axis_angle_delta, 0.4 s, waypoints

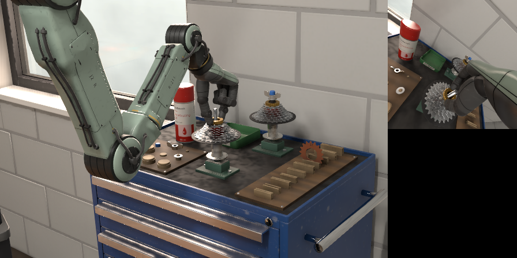R 548 258 148, 0 0 -100, 94 33 0, 16, tips 18 32 148, 21 80 150, 8 54 76, -14 52 68. Base. Camera -190 -1109 656, 42 85 -33, 89 -46 -5

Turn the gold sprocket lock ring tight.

position: 0.0 0.0 -0.1; rotation: 0.02 -0.02 -1.00 1.8; gripper: 0.2; thumb: 0.3 1.4 -0.3; index: 0.2 -1.5 -0.4; middle: 0.0 0.0 0.0; ring: 0.0 -0.1 0.0
base: 0.0 0.0 0.0
